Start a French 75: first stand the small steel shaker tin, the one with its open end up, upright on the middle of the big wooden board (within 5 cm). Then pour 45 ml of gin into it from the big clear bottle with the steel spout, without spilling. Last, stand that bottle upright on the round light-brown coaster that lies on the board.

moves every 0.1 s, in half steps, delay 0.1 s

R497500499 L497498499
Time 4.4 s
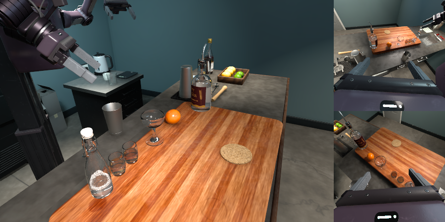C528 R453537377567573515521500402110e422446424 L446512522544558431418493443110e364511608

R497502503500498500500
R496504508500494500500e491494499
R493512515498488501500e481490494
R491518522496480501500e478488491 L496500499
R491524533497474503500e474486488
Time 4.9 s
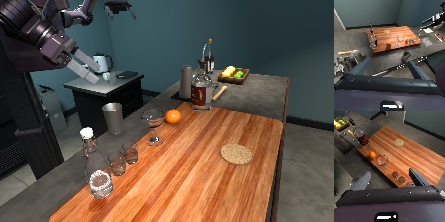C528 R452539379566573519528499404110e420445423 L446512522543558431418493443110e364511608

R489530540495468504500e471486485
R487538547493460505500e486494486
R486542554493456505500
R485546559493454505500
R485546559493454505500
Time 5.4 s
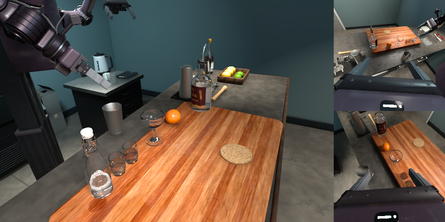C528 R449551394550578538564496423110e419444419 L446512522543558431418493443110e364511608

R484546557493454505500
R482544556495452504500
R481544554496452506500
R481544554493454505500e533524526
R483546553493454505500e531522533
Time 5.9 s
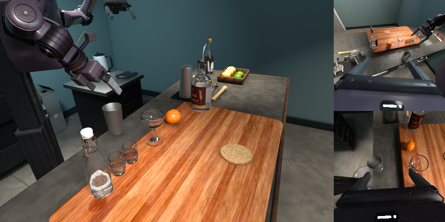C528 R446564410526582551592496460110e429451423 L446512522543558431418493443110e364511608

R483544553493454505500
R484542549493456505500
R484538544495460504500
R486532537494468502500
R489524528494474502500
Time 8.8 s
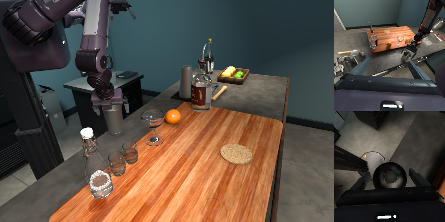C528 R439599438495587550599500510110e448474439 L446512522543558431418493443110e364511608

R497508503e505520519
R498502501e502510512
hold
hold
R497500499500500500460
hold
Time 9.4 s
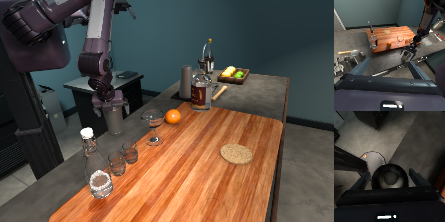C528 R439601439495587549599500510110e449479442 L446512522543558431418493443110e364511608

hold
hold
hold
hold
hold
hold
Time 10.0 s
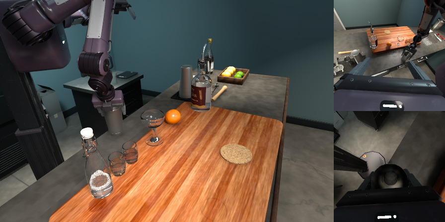C528 R439601439495587549599500510079e449479443 L446512522543558431418493443110e364511608

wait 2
R497490499
R497478499
R499462498
R497448499
R497432499
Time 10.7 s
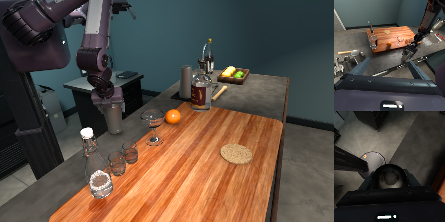C528 R439597439495587549599500510079e447475444 L446512522543558431418493443110e364511608

R497422499
R497418499
R497420499
R497430499e443452512
R499444498e447454496
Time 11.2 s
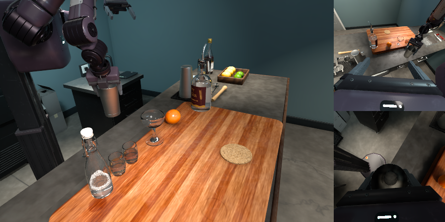C528 R439576439495587549599500510079e432459451 L446512522543558431418493443110e364511608

R499460496e458464490
R499476496e471478489
R499488498
hold
hold
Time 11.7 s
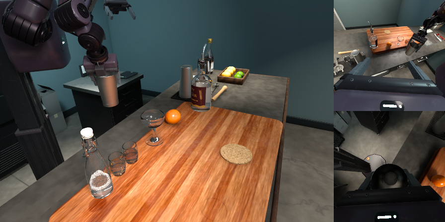C528 R439566439495587549599500510079e422451450 L446512522543558431418493443110e364511608

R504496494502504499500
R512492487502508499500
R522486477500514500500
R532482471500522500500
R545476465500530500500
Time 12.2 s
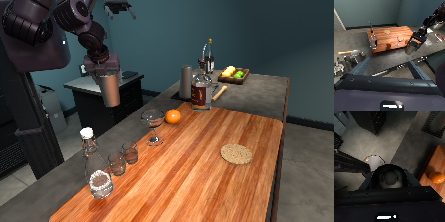C528 R442565436498587550600500504079e422450448 L446512522543558431418493443110e364511608

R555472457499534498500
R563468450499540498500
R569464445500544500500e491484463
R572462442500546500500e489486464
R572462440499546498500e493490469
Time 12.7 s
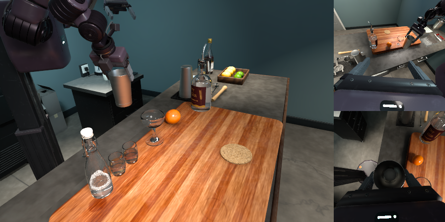C528 R458557424515587548595500470078e420446439 L446512522543558431418493443110e364511608

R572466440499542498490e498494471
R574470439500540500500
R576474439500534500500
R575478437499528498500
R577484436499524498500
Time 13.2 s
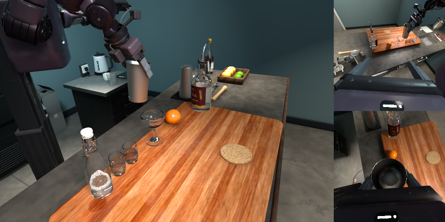C528 R479548407532587538576501435074e420445430 L446512522543558431418493443110e364511608

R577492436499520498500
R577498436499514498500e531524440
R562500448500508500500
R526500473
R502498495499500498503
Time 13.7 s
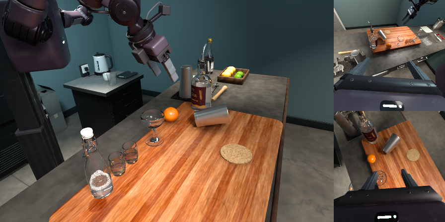C528 R500546389538587533564501424068e427450416 L446512522543558431418493443110e364511608

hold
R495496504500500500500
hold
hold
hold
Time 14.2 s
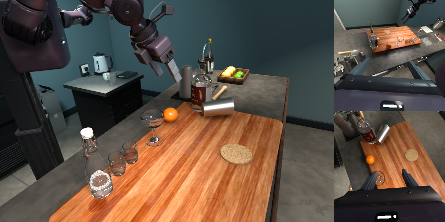C528 R500546389538587533564501423071e428450415 L446512522544558431418493443110e364511608

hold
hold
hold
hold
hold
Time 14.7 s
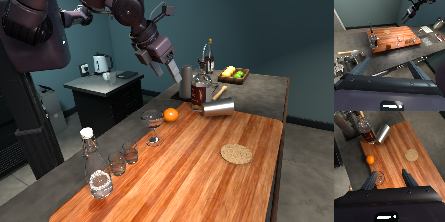C528 R500546389538587533564501423071e428450415 L446512522543558431418493443110e364511608

hold
hold
R496504508498500501512
R493510517496500501500
R492518531494500502500
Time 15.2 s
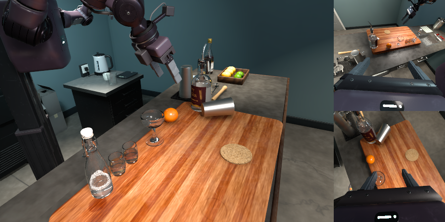C528 R500547390537587532564500424071e428450416 L446512522543558431418493443110e364511608

R490526544493502505500
R488534560491502505500
R485542569488502507500
R482546579486502509500
R481548581486502509500e499514579
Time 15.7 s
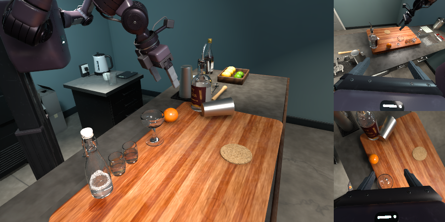C528 R498557405533592523563497423083e430451431 L446512522543558431418493443110e364511608

R483550581486500507500e495518574
R484552578486500507500
R487554571488502509500
R490556561490502508500
R496558548493502505500
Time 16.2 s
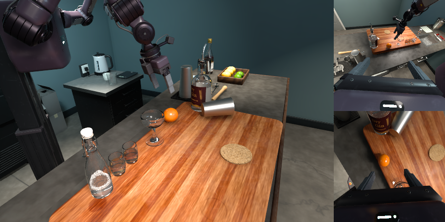C528 R495573429524596510563492422083e429459455 L446512523543558431418493443110e364511608

R500558536494500502500
R504550522496500501500
R505542509
R505530502
R502520499
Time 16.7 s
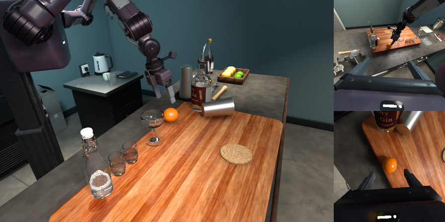C528 R496587435523597507562491422083e434467460 L446512522543558431418493443110e364511608

R499508498
hold
R499498498
hold
R499500498
R499508498
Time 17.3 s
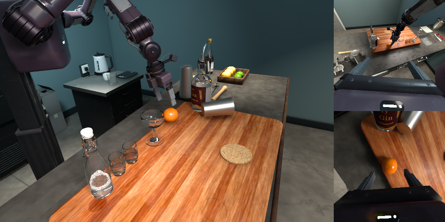C528 R496588435523597507562491422083e435468460 L446512522543558431418493443110e364511608

R502516499
R506530500
R508544499
R511550500e529544502
R511548500e525546506
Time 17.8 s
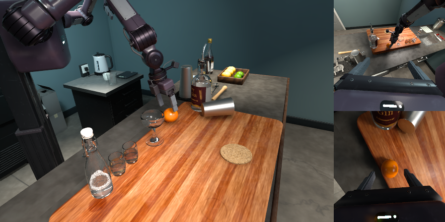C528 R499598435523597507562491422083e440475459 L446512522543558431418493443110e364511608

R509538501e520538503
R504528501
R502518499
R499510498
hold
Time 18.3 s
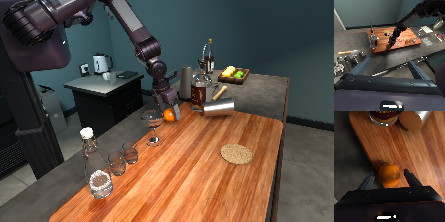C528 R501605436523597507562491422083e443481460 L446512522543558431418493443110e364511608

hold
hold
R499500498500500500474
hold
hold
R497498499
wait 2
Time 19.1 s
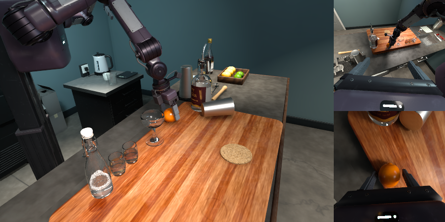C528 R501605436523597507562491422066e443481460 L446512522543558431418493443110e364511608

hold
hold
R497498499500500500497
hold
hold
hold
R499498496
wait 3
R499498498504500501500
R499498498508500504500
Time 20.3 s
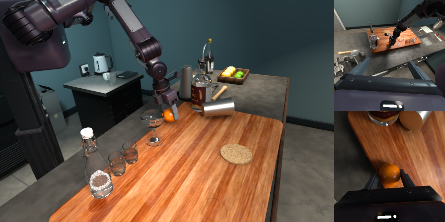C528 R501605436523597507562491422060e443481460 L446512522543558431418493443110e364511608

R499498496512500509500e518514479
R500498494517500511500e523522475
R500498494522500513500e529530464
R500498494524500515500e531532457
R500500494522500513500e529532456
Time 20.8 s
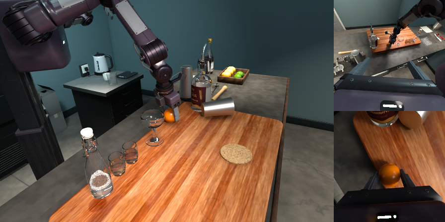C528 R501605435513596523562509422060e448485453 L446512522543558431418493443110e364511608

R500500494519500512500e524534461
R501500496513500508500
R499500496508500505500e511522483
hold
hold
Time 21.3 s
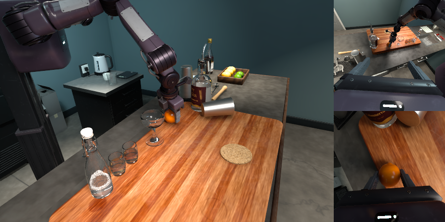C528 R502605434505593536561526425060e453492445 L446512522543558431418493443110e364511608

hold
R497502499500500500513
hold
hold
hold
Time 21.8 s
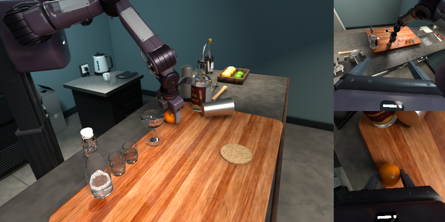C528 R502605434505593536561525425060e453492444 L446512522543558431418493443110e364511608

hold
hold
R497494499
R497488497e499502504
R497480492e499504509
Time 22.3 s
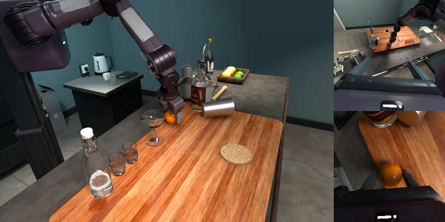C528 R502605434505593536561526425073e453492444 L446512522543558431418493443110e364511608

R496470489e497500510
R498458488499500496538e493484509
R498448490498502490500
R501442497500504483500
R504440505497504475500
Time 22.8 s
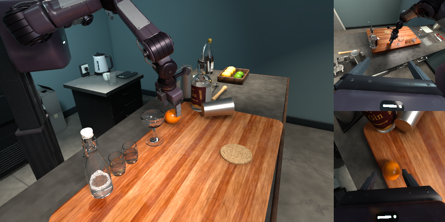C528 R502594431511593535561521424073e451488448 L446512522543558431418493443110e364511608

R511440517498506467500
R518446527503508461500
R524452536508508459500
R530458540515506458500
R534466541519506459500
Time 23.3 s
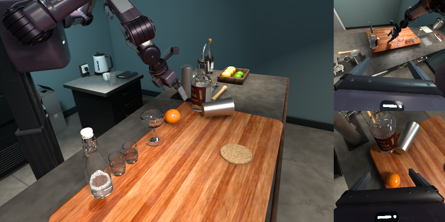C528 R507579439544582536560502420110e441477460 L446512523543558431418493443110e364511608

R537472542524504461500e506496487
R533476539524502468500
R528480530522502473500
R519486523518502479500
R511490517512502485500
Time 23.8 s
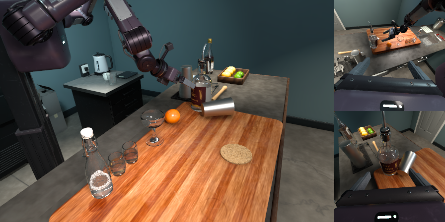C528 R517572450569554548557500418110e442477457 L446512522543558431418493443110e364511608

R505494509505500492500
hold
R497498499
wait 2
R503506501
R508512505
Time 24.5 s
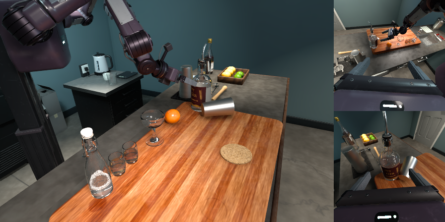C528 R518571452571551549557500418110e443477457 L446512522543558431418493443110e364511608

R514520510
R523526515
R532530523
R537534527
R540534528
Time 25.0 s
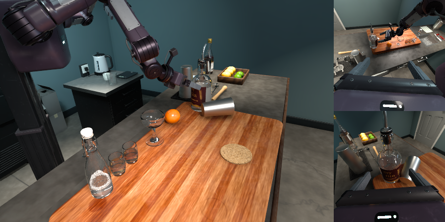C528 R525579457571551550558500418110e446483457 L446512522543558431418493443110e364511608

R540530528
R537526525
R531522521
R523518517e506530506
R517512511
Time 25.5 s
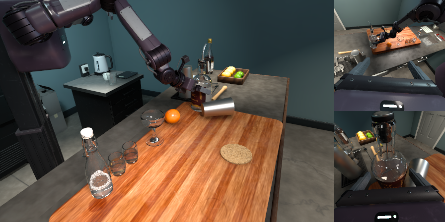C528 R535586464571551550558500418110e448489457 L446512522543558431418493443110e364511608

R509506507
R503502503
R500500500
hold
hold
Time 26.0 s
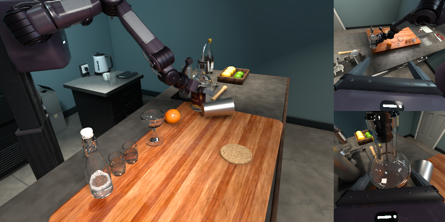C528 R538589466571551549557500418110e449492458 L446512522543558431418493443110e364511608

R499498496502500499470
hold
hold
R497498499
hold
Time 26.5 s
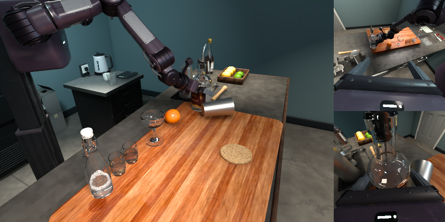C528 R538589466571550550557500418108e449493457 L446512522543558431418493443110e364511608

hold
hold
hold
hold
hold
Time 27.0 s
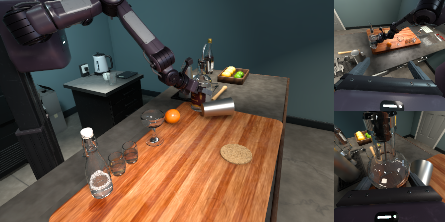C528 R538589466571550550557500418091e449492457 L446512522543558431418493443110e364511608

R496496499e499506504
R496490501e493506515
R497476503e489502521
R497460503
R501438502
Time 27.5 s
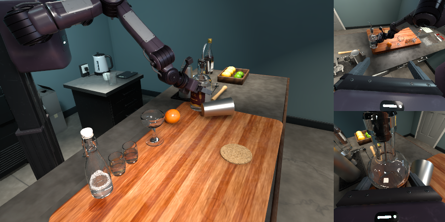C528 R538586466570551550557501418091e446492461 L447512522543558431418493443110e364511608

R497422497501500496500
R495418498
R497420497
R497430499e488462491
R499442498e493468488
